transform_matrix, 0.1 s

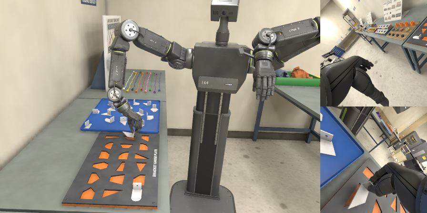R 334 -374 50, 13 0 -99, -18 98 -2, 0, tips 12 32 104, 19 43 106, 5 43 106, -8 36 47, -17 34 44. L 459 116 324, 0 0 -100, -100 0 0, 81, tips 13 10 103, 18 -89 104, 3 -90 105, -11 -90 102, -24 -88 86. Base. Camera 1340 -87 571, -92 -15 -35, -18 98 4
right matrix: -0.975 -0.181 0.127 0.334 -0.182 0.983 0.002 -0.374 -0.125 -0.021 -0.992 0.050; gripper: 0.000; thumb: 0.012 0.032 0.104; index: 0.019 0.043 0.106; middle: 0.005 0.043 0.106; ring: -0.008 0.036 0.047; little: -0.017 0.034 0.044
left matrix: 0.003 -1.000 -0.002 0.459 -1.000 -0.003 0.000 0.116 0.000 0.002 -1.000 0.324; gripper: 0.081; thumb: 0.013 0.010 0.103; index: 0.018 -0.089 0.104; middle: 0.003 -0.090 0.105; ring: -0.011 -0.090 0.102; little: -0.024 -0.088 0.086
base: 0.000 0.000 0.000

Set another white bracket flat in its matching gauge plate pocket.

right matrix: -0.976 -0.172 0.131 0.333 -0.164 0.984 0.071 -0.376 -0.141 0.048 -0.989 0.047; thumb: 0.015 0.046 0.099; index: 0.018 0.036 0.103; middle: 0.005 0.037 0.102
left matrix: 0.003 -1.000 -0.001 0.459 -1.000 -0.003 -0.001 0.116 0.001 0.001 -1.000 0.324
